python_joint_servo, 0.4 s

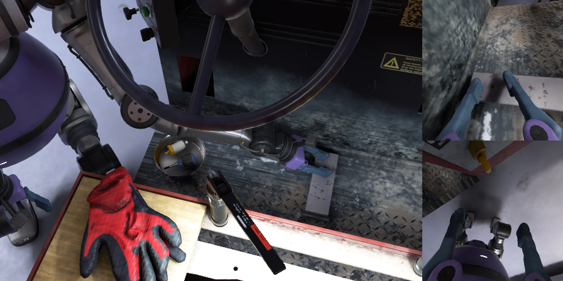R joints 77 16 -82 104 -101 98 -93, 403 -16 285, 0 0 -100, 0 -100 0, 100. L joints 41 9 77 46 143 15 3, 529 721 51, 45 70 -55, 87 -48 10, 41. Torso joints 5. Camera 1001 179 1217, -50 22 -84, 48 87 -5
right.servo_j([1.349, 0.276, -1.424, 1.814, -1.758, 1.703, -1.632])
right.gripper.move(0.100)
left.servo_j([0.720, 0.154, 1.347, 0.806, 2.489, 0.256, 0.057])
left.gripper.move(0.041)
torso.move(0.005)

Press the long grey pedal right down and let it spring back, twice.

right.servo_j([1.352, 0.267, -1.424, 1.802, -1.755, 1.708, -1.635])
left.servo_j([0.721, 0.179, 1.418, 0.691, 2.411, 0.204, 0.107])
left.gripper.move(0.042)
torso.move(0.004)
